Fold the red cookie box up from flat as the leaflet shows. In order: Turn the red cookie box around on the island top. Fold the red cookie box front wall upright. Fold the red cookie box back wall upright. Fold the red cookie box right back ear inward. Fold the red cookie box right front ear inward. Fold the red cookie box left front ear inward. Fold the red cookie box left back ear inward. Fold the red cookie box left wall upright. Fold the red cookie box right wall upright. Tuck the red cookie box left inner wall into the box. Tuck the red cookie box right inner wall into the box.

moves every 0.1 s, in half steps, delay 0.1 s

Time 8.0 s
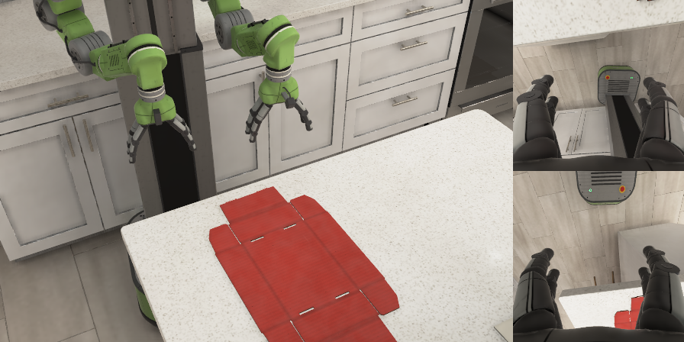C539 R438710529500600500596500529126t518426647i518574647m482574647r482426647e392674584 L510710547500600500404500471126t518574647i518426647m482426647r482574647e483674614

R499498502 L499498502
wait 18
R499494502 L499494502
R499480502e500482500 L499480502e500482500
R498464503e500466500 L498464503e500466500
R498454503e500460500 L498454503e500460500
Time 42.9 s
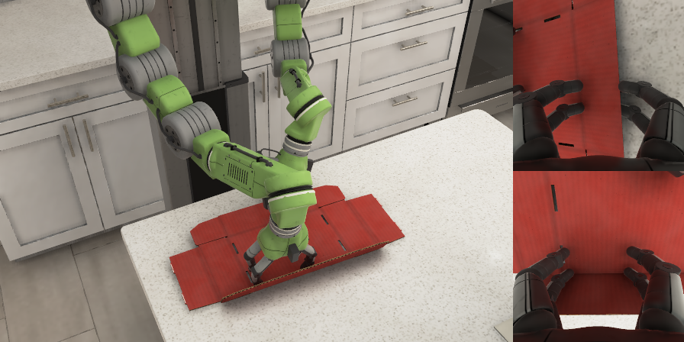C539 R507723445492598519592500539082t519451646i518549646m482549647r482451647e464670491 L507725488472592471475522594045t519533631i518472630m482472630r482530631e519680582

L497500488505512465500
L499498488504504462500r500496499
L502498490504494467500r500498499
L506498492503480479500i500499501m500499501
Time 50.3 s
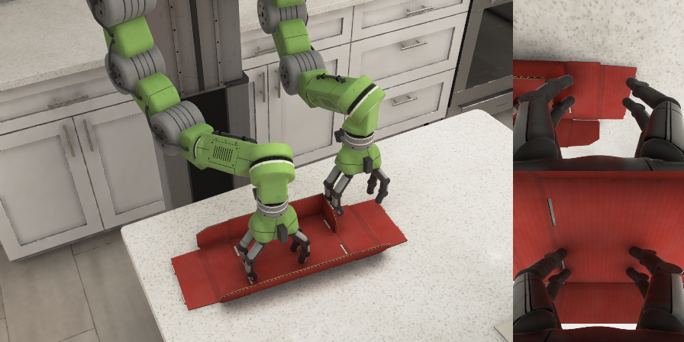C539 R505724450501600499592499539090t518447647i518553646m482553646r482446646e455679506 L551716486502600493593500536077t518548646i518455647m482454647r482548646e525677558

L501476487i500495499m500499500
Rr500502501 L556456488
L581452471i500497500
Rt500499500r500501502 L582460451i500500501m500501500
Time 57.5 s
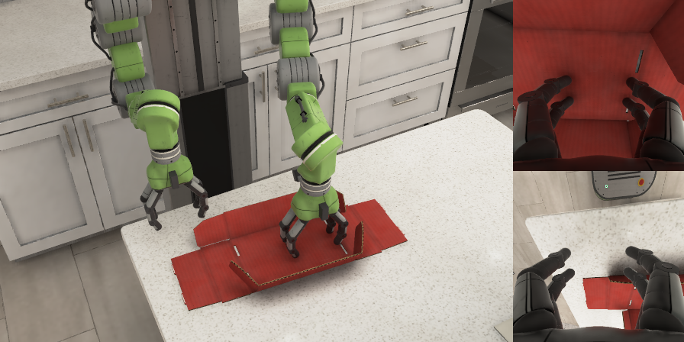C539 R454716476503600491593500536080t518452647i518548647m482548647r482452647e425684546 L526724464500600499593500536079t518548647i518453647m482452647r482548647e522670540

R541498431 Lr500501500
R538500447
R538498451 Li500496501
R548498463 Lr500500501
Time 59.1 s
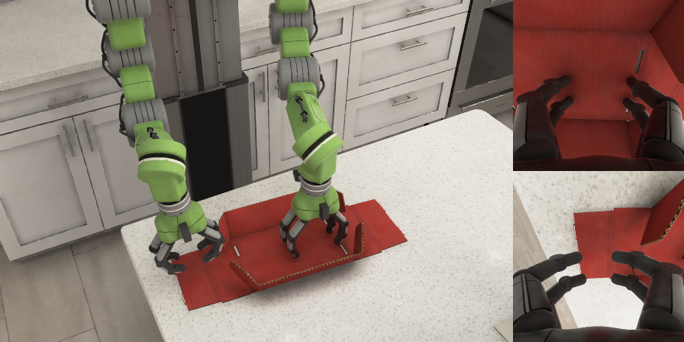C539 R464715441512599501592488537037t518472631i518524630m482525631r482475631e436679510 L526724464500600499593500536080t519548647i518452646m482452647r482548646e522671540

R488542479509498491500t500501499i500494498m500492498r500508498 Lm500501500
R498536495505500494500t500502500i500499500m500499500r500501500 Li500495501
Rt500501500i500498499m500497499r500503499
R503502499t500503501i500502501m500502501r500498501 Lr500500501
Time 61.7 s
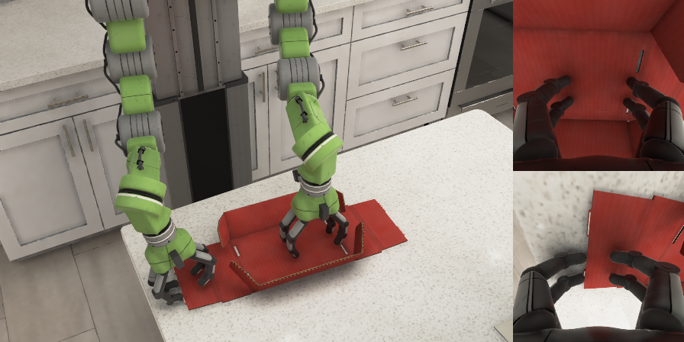C539 R462727437526597497584479551029t518477630i518523631m482523631r482471633e434685510 L526724464500600500593500536079t519548647i518453646m482452646r482549646e522670540

R509496500483510490500r500512496 Li500493502
R512498499486520492500r500513496
R514500498488524492500r500513495 Li500492501
R514500498489526495500r500513495 Lr500499501
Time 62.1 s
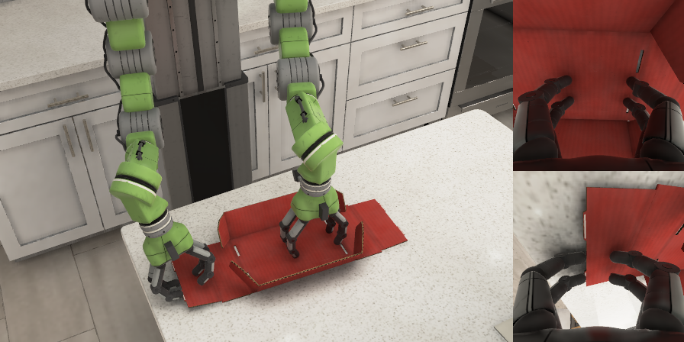C539 R463726436531593482588479543030t518477630i518523631m482523631r482474632e432689519 L526724464500600499593500536079t519548647i518453647m482452647r482549647e522670540

R514498498491528496500r500513495
R514498498493530497500r500512495
R514500498495532498500t501501500r500512495
R517498497496530498500 Li500491500m500500499
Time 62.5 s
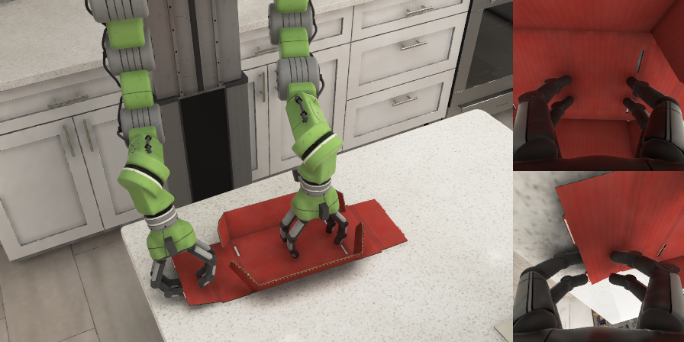C539 R464725435528591470595479525030t518476631i518523631m482523631r482477631e431690525 L526724464500600499593500536079t519548647i518453647m482452647r482549647e522670540

R516494499511524501500 Lr500499501
R518484499525514503500
R523468504529500498500 Lr500499501
R529454509526486492500
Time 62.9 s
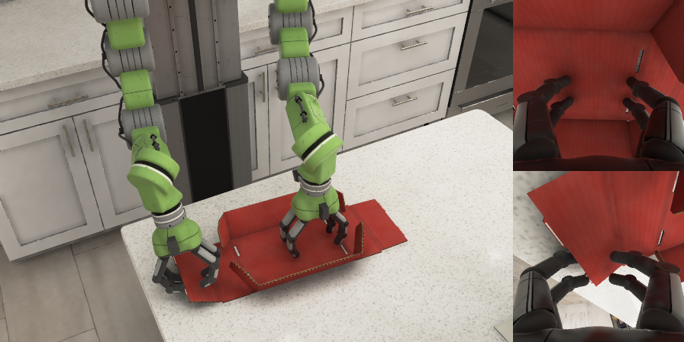C539 R466722435523594475597478508031t519476631i518523631m482523631r482479628e433689522 L526724464500600499593500536080t519548647i518452646m482452646r482548647e522670540

R532458512520480489500t499502499r500507500 Li500491501m500500501
R529466513517480488500t499502498
R526472514517482488500t499502499r500502502
R525474513515482487500r500499503
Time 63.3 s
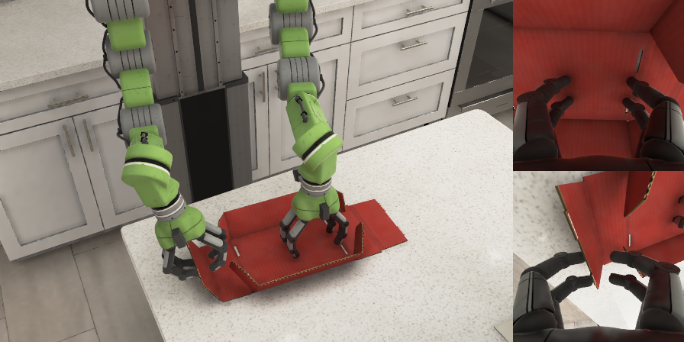C539 R471714437531594490594470516030t518477631i518523631m482523631r482484627e435683513 L527724464500600499593500536080t519548647i518452646m482452647r482548646e522670540

R524480511514484489500t500500501r500498503
R524484511516486490500t500499500r500497502
R524486511516488490500r500497501
R523490513515488487500r500497501
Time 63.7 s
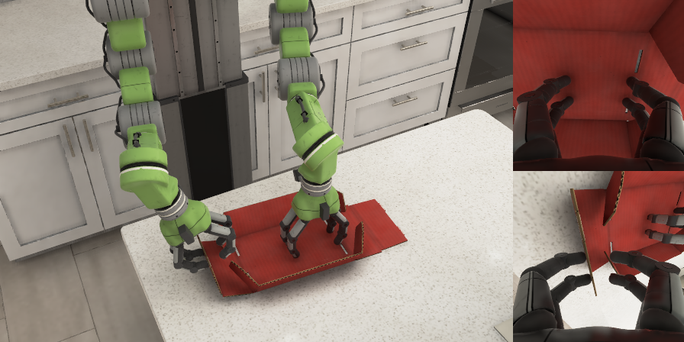C539 R476709441541591506588459523030t518477631i518523631m482523631r482481630e435678508 L527724464500600499593500536081t519548647i518452647m482452647r482547646e522670540

R522516514513484482500t501501500r500497501 Lm500501500
R519540515510482478500r500497500
R523546517507488479500r500498500 Lr500501502
R529538518505496485500
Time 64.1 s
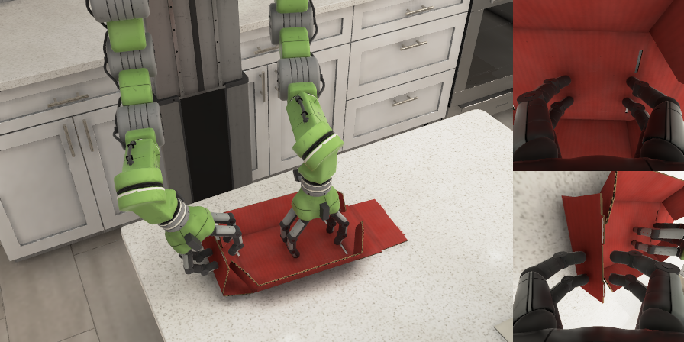C539 R481713445551584519579446529030t519477630i518523631m482523631r482477631e435677506 L527724464500600499593500536080t519548647i518452647m482452647r482548646e522670540

R536514518502500496500e506522511 Li500492500e498508504
R544494520498500505500 Lr500500501
R552488521495500511500
R556492521495500515500
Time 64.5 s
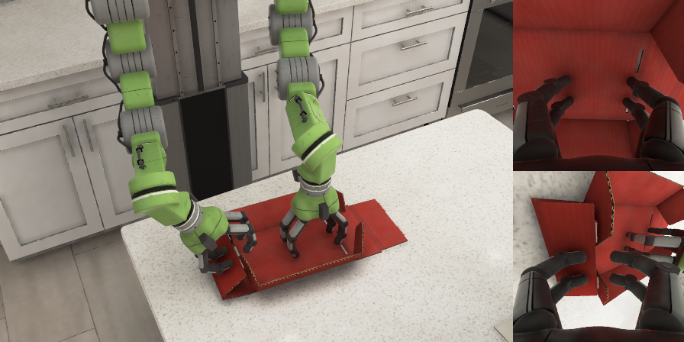C539 R488714449552583519578445530030t519477630i518523631m482523631r482476630e436681508 L526724464500600499593500536080t519548647i518452647m482452647r482548647e522670540

R557504524494500519500 Lm500500499
R553512520492500518500 Lm500501500r500501501
R532510512495500511500r500501500
R512506503t499500500
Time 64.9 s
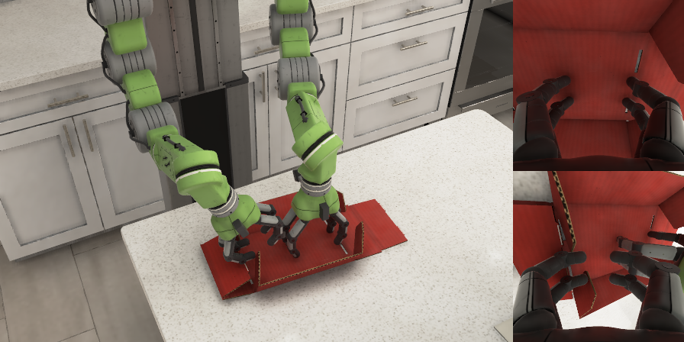C539 R498715453541590515584456532029t519477630i518523631m482523631r482476631e441681510 L527724464500600499593500536081t519548647i518451646m482452646r482547647e522670540

hold
Rr500501500 Lm500499500r500502501
Rr500501500 Li500493501
hold
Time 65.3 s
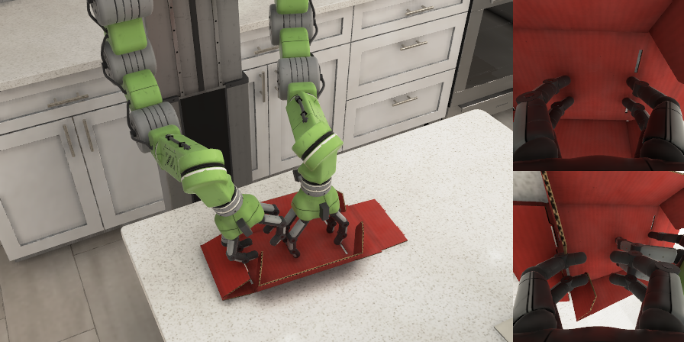C539 R500715454540591514585458532029t518477630i518523631m482523631r482477631e442681510 L527724464500600499593500536081t519548647i518451646m482452646r482547647e522670540

R495498498t500495500i500504500m500504500r500497500 Lr500502501
R479486493t501494500r500496500 Li500493501
R462474487501500503500r500496500 Li500494501
R447464480500500504500t501491501i500506500m500506500r500492500 Lr500503501
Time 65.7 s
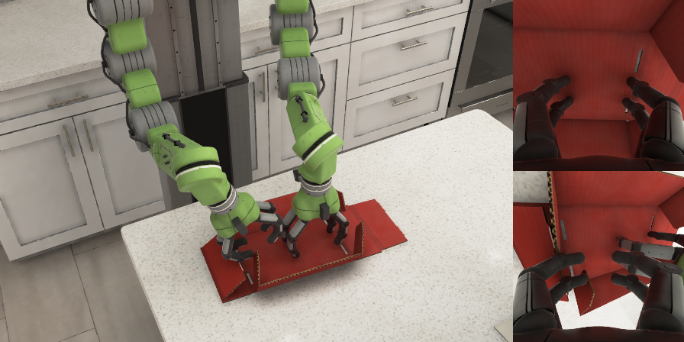C539 R497713453540591514584458533035t518475630i518526631m482526631r482475631e441680510 L527724464500600499593500536081t519548647i518451646m482452646r482547646e522670540

R436460475498500508500t500490501r500491500
R435462475498500508500t500491501r500492500e488456492 Le500512504
R441468475498500508500t500497500r500498500
R455480479498500508500t500502500r500501500 Lr500503501
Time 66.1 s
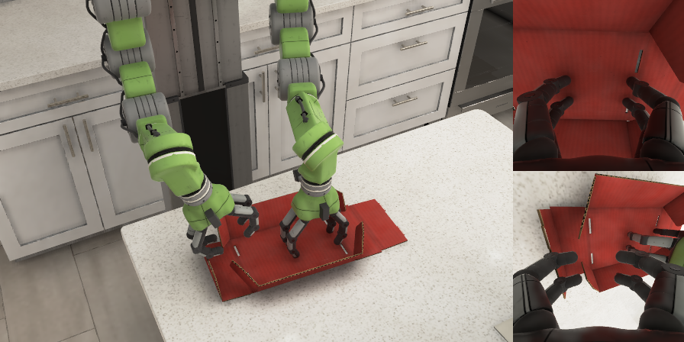C539 R483704448535593513587462533050t519465631i518531631m482531631r482467630e439673508 L526724464500600499593500536080t519548647i518452647m482452646r482548646e522671540

R469492486498500505500t500504500
R487496494r500502500
hold
R501500498
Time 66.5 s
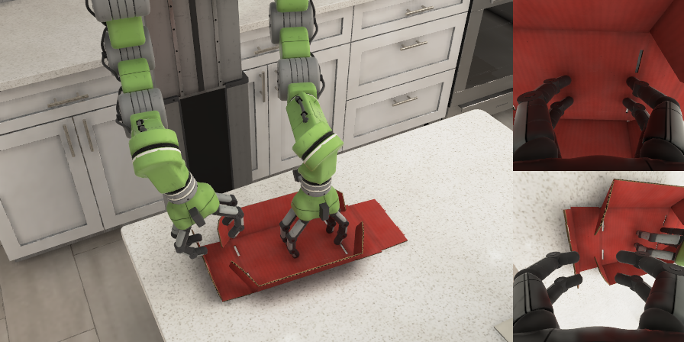C539 R478702446533594511588465533047t519468631i518531631m482531631r482468631e437670508 L526724464500600499593500536080t519548647i518452647m482452646r482548646e522671540

hold
Re499482502
hold
hold
R482510496498500510500i500499500m500498500r500501500
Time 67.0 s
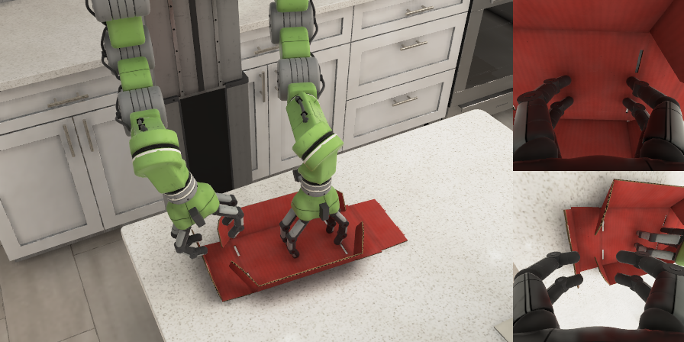C539 R477702446533594512588465533047t519469631i518531631m482531631r482469631e437668508 L526724464500600499593500536080t519548647i518452647m482452646r482548646e522671540

R462520491494500519500t500504500i500495500m500495500r500505500
R463534490492500523500
R474548490493500521500t500506500i500495500m500495500r500507500
R492558494494500513500t500505500i500495500m500495500
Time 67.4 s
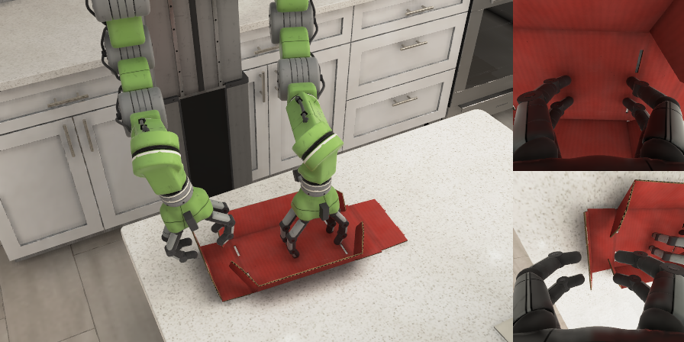C539 R472705445524597509590474534042t519471631i518529631m482529631r482471631e437670509 L526724464500600499593500536080t519548647i518452647m482452646r482548646e522671540

R504560500498500505500t500506500i500492500m500492500r500507500
R510558502t500509500i500490500m500493500
R510550502t500509500i500495500r500505500
R505532502i500495500m500494500r500505500
